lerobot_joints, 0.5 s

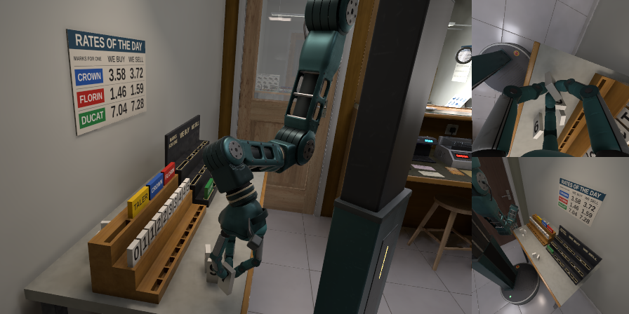R joints -91 9 93 34 -108 73, 27 360 82, 7 16 -99, 91 41 13, 11, tips 0 -12 151, 16 9 152, -10 6 150. Torso joints 844. Base. Camera -324 753 503, 64 -70 -31, -72 -69 7
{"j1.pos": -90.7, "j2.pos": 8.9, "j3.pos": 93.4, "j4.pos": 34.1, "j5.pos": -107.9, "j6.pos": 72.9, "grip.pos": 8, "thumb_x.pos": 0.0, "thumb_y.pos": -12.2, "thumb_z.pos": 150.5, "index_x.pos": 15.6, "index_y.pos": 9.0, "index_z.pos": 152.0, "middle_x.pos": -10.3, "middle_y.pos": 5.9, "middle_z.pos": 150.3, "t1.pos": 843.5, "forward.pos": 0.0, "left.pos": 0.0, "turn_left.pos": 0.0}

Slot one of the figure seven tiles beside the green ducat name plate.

{"j1.pos": -83.5, "j2.pos": -3.1, "j3.pos": 117.7, "j4.pos": 7.7, "j5.pos": -109.6, "j6.pos": 39.3, "grip.pos": 0, "thumb_x.pos": 0.0, "thumb_y.pos": -7.9, "thumb_z.pos": 148.2, "index_x.pos": 5.4, "index_y.pos": 2.7, "index_z.pos": 146.7, "middle_x.pos": -4.3, "middle_y.pos": 3.3, "middle_z.pos": 147.0, "t1.pos": 843.5, "forward.pos": 0.0, "left.pos": 0.0, "turn_left.pos": 0.0}
